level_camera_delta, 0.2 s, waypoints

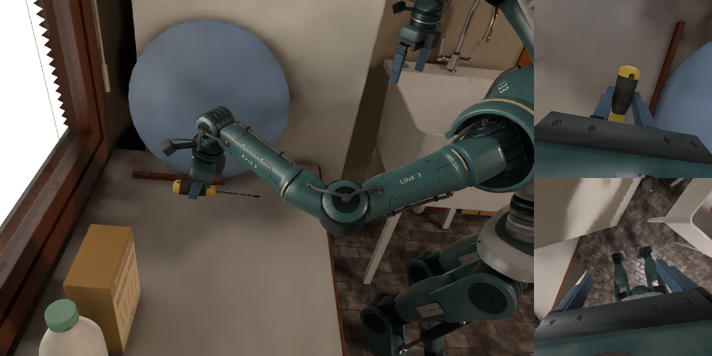R 398 449 1029, 0 100 0, 72 0 70, 110. L -105 674 789, -23 96 17, -1 -18 98, 33. Camera 750, 6 62 78, 100 -10 0

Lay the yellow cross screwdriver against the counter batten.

R500500500500500500500 L482510543506501500469
